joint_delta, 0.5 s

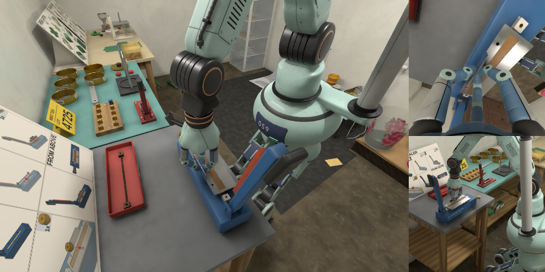R joints -8 20 116 -3 34 -159, 403 60 90, 0 0 -100, -98 18 0, 0, tips 0 -9 146, 5 4 145, -4 4 145. Torso joints 218. Base. Camera 586 342 498, -42 -61 -67, -81 58 -2

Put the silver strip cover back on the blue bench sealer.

R500506502500493500538t500528480i468481468m531480467 B500500500
